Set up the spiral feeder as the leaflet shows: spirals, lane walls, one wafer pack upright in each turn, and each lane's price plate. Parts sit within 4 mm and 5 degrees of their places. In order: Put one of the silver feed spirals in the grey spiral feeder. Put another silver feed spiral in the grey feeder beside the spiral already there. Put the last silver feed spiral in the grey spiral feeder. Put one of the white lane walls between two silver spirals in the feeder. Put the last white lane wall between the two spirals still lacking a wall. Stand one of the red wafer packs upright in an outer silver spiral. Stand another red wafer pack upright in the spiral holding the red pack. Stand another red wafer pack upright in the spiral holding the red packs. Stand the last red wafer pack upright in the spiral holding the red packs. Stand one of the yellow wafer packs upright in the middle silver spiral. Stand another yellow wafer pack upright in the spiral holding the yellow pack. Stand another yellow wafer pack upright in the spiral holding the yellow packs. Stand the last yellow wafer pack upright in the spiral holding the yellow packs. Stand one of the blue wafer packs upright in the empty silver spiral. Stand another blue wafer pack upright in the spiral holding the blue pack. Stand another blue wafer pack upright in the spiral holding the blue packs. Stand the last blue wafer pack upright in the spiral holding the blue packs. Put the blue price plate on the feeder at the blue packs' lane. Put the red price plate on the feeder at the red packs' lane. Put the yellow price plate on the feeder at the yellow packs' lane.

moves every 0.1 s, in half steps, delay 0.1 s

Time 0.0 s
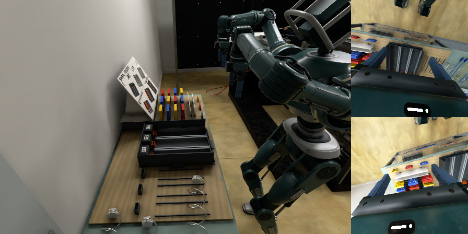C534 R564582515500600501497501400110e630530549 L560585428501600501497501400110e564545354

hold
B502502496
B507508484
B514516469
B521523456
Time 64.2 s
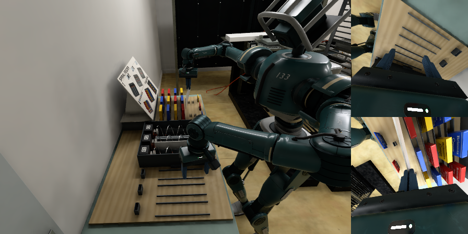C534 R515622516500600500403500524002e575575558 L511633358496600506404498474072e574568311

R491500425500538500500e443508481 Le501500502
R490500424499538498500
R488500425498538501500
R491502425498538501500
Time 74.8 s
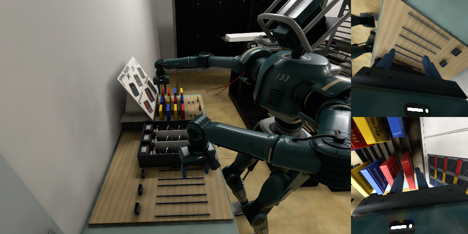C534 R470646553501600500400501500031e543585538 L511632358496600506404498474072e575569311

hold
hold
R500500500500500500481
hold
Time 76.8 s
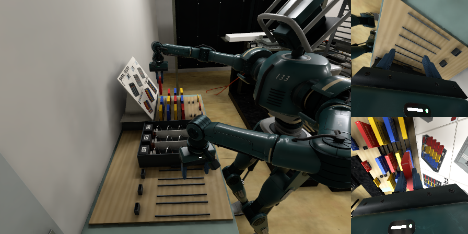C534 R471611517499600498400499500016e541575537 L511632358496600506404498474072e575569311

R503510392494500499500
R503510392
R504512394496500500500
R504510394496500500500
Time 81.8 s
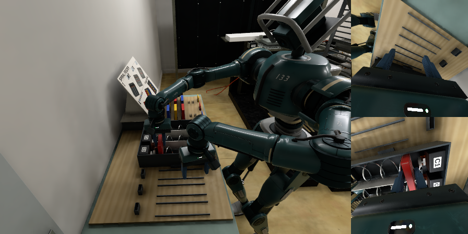C534 R475635408500600500400500498028e522583466 L511633358496600506404498474072e575569311

R503432519
R506440543
R512470575
R517494598
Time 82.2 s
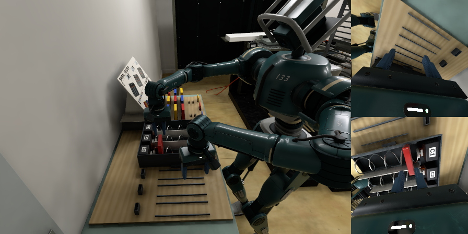C534 R477625420500600500400500498028e520579477 L511633358496600506404498474072e575569311

R518502604
R517502603
R517502603501502497500
R517502603
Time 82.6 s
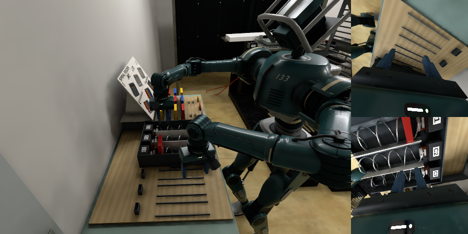C534 R480625439500600500400500499028e522580501 L511632358496600506404498474072e575569311

R518500604
R518500604500500500505
R517500603
R517500603
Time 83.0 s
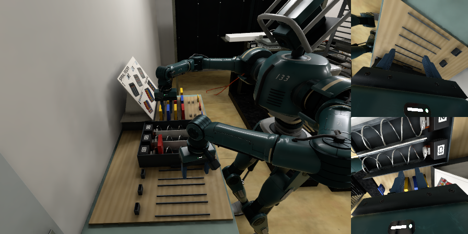C534 R483625462500600500400500499033e529581520 L511632358496600506404498474072e575569311

R517500603502502499497
R516500601
R516500601
R517500603
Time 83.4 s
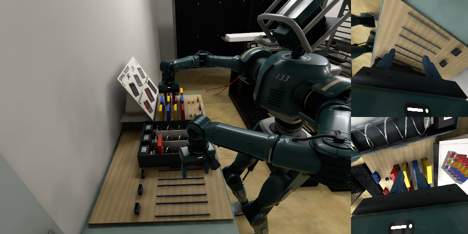C534 R487625484500600500400500500030e540580536 L511633358496600506404498474072e575569311

R517500603
R517500603
R517500603500500500504
R516502601
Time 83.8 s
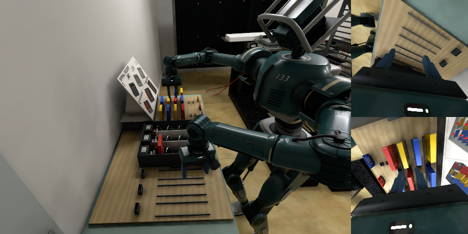C534 R491625506500600500400500500034e553579547 L511632358496600506404498474072e575569311

R517508598500502500497
R513520577
R509532544
R503530517
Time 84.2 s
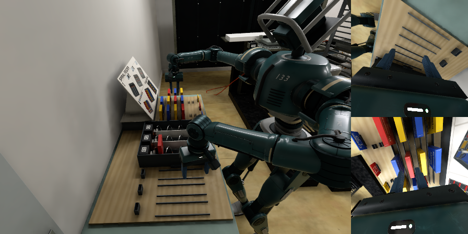C534 R493629522500600500400500501031e562579552 L511632358496600506404498474072e575569311

R500516504
hold
hold
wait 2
R498518501500498500500
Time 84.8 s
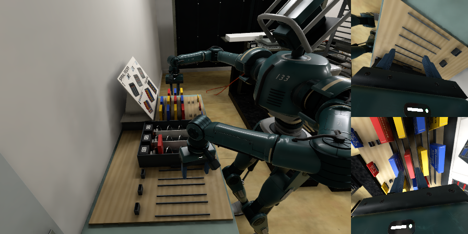C534 R493631523500600500400500501031e562579552 L511632358496600506404498474072e575569311

R497536502
R498548504
R499550503
R501548502e497500499
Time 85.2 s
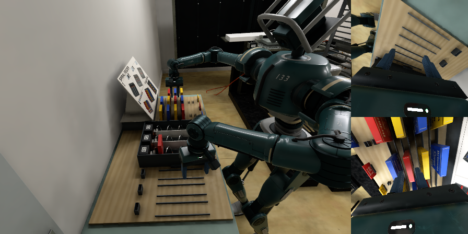C534 R493639523500600500400500500031e562581552 L511632358496600506404498474072e575569311

R500540500
R500520500
R502508499
R500500500
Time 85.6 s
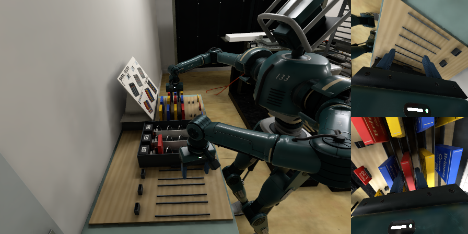C534 R493646523500600500400500500031e561581552 L511633358496600506404498474072e575568311

hold
R500500500498498501482
hold
R500500500500500500500
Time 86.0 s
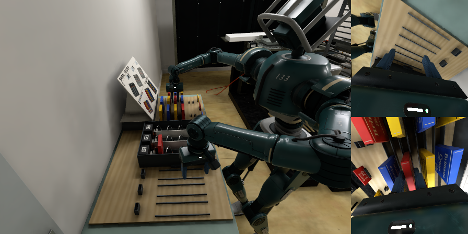C534 R493646523499600500400499499016e562581552 L511632358496600506404498474072e575568311

hold
R500496500
R500478500500500500496
R498454501
R498430501
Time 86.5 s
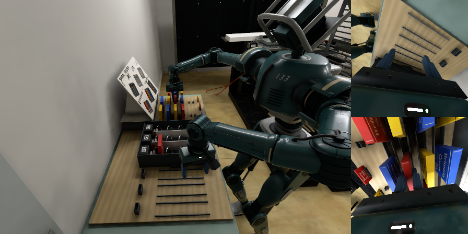C534 R493641523500600500400500499016e562580552 L511632358496600506404498474072e575568311

R499410498
R500400493
R500400481
R499428446499500498500
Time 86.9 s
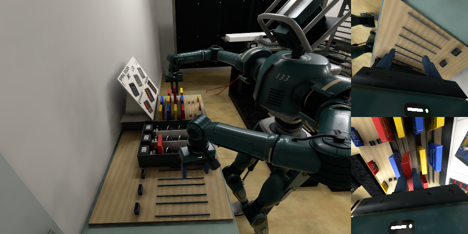C534 R493623522499600500400499499016e561577552 L511632358496600506404498474072e575568311

R497462412497500499500
R497486393496500500500
R496498389496500500500
R498502388494500499500e449498464
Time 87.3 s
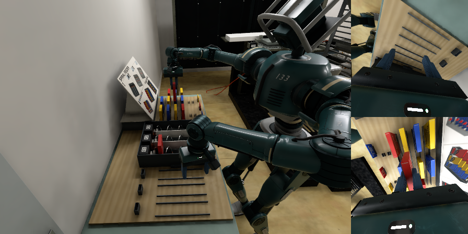C534 R493616504500600498400499499016e551578546 L511633358496600506404498474072e575568311

R498502388494500499500e448498459
R496502389496500500500e447502453
R496504389496500500500e445502447
R496502389496500500500
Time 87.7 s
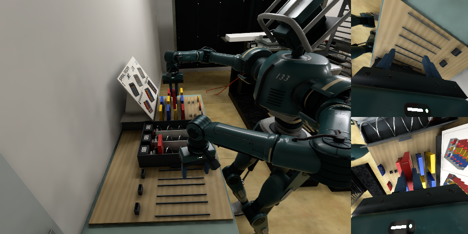C534 R492616480500600495400500499016e540577535 L511633358496600506404498474072e575569311

R498502388496500500500
R496500389496500500500
R496502389494500499500
R497502391493500500500
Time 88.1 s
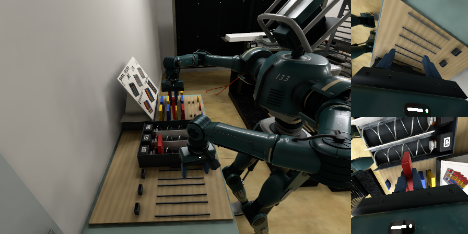C534 R492617456500600492400500499016e529578520 L511632358496600506404498474072e575569311

R499502390
R499502390496500500500
R496502389496500500500
R496506396
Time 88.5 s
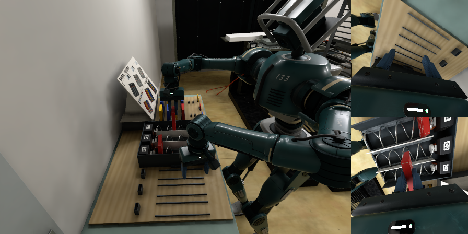C534 R491617431501599489400501499016e522578501 L511632358496600506404498474072e575569311

R499510404497498502500
R499514420
R498516440498500501500
R499516468
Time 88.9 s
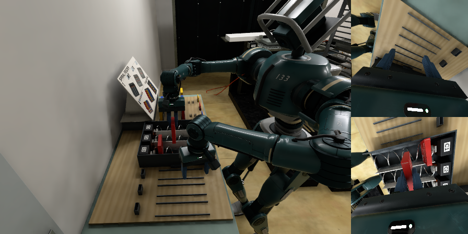C534 R491620412500599487400500499016e520579486 L511632358496600506404498474072e575569311

R500514488
R500508500
hold
hold
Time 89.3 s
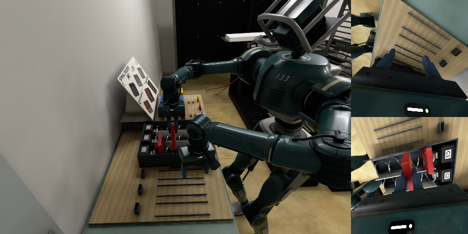C534 R491622410500599487400500499016e520580485 L511632358496600506404498474072e575569311

hold
hold
R498514501
R497524502
R497524502
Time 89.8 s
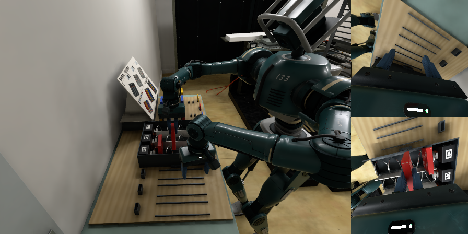C534 R491625410500599487400500499016e520581485 L511632358496600506404498474072e575569311

R498514501
R500508504
R502504506502500499500
R499506503504500500500
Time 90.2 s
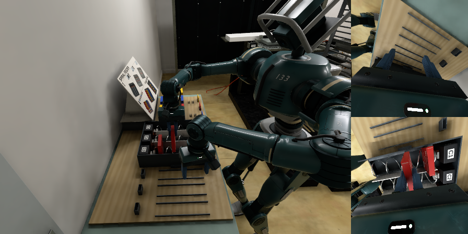C534 R490627411501599488400500499016e520582486 L511632358496600506404498474072e575569311

R501510497507500500500
R500520493512500500500
R501530490516500499500
R501538490514500500500
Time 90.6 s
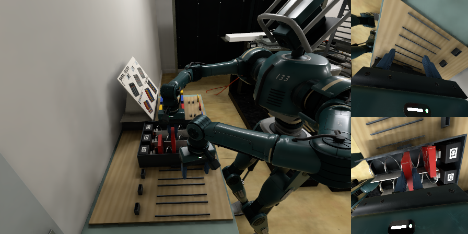C534 R490631409501600496400501499016e520582480 L511632358496600506404498474072e575569311

R501540490510500501500
R500534496
R499522498
R498512501
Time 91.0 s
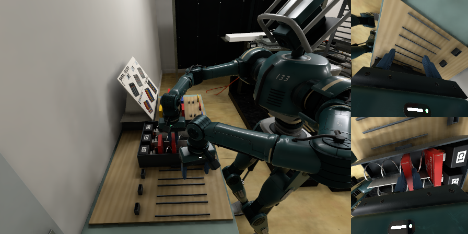C534 R490638408501600500400501499016e520585477 L511632358496600506404498474072e575569311

hold
hold
R500502500500500500514
R500502500500500500512
hold
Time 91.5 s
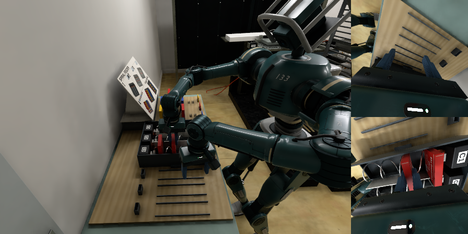C534 R490639408500600500400500499025e520585477 L511633358496600506404498474072e575569311

hold
R500488500
R500468500
R501448509
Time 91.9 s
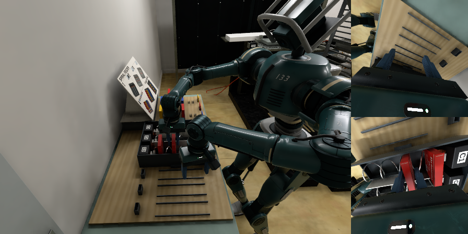C534 R490637408500600500400500499028e520584477 L511633358496600506404498474072e575569311

R503434524
R510444550
R515470580
R516494601
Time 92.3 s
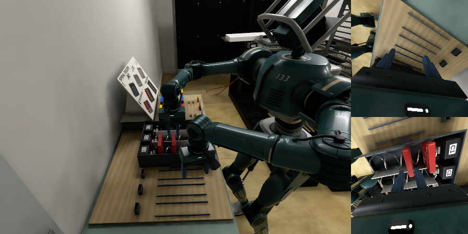C534 R492625416500600500400500499028e520579488 L511633358496600506404498474072e575569311

R518500607
R520500606502502499504
R520500606
R520502606
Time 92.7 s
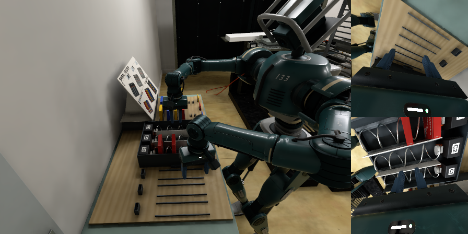C534 R495625438500600500400500500032e524580510 L511632358496600506404498474072e575569311

R519502609
R520500606
R520498606
R518500604500500500503e562488579
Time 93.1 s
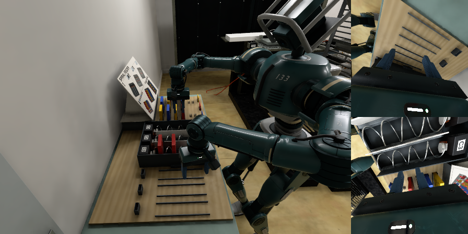C534 R499625462500600500400500500032e535580530 L511632358496600506404498474072e575569311

R518500604
R518502604500500500496
R517508603
R513518581
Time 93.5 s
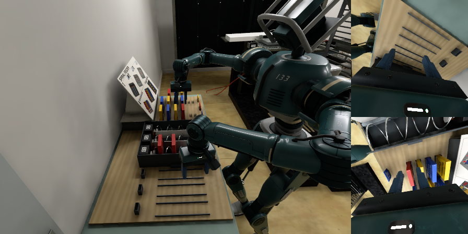C534 R503625484499600500400499500031e551579545 L511632358496600506404498474072e575569311

R509532544
R503532517
R499518506
R498504501
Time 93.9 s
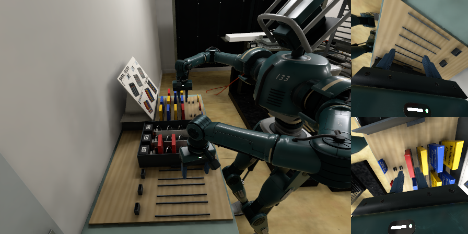C534 R505631493500600500400500500031e555580549 L511633358496600506404498474072e575569311

hold
hold
hold
R500518500
R499536503
